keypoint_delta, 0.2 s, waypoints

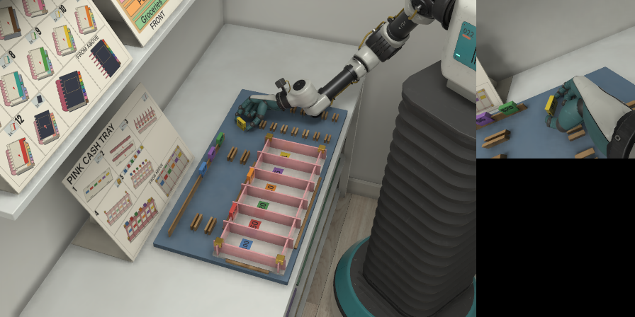R -10 1225 1419, -63 61 -48, -60 1 80, 28, tips 15 17 124, 15 76 125, 6 44 72, -10 41 63, -22 40 57. Base. Camera 1261, -2 70 71, 100 2 0

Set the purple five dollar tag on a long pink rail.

R500486500503500497498500504t500500500i500500500m500500501r500500502l500500502 B500500500
